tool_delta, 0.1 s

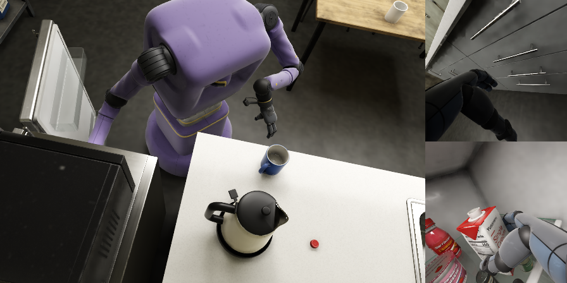R -459 1349 378, 29 42 -86, -95 0 -32, 64, tips 17 4 106, 26 84 107, 7 84 107. L 347 1193 707, 0 100 1, -57 0 82, 83, tips 17 11 104, 26 -92 107, 7 -92 107. Camera 1919, 9 88 46, 100 -10 0

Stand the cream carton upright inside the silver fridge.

R500500500500500500517t500489499i500504500m500504500 L500500500
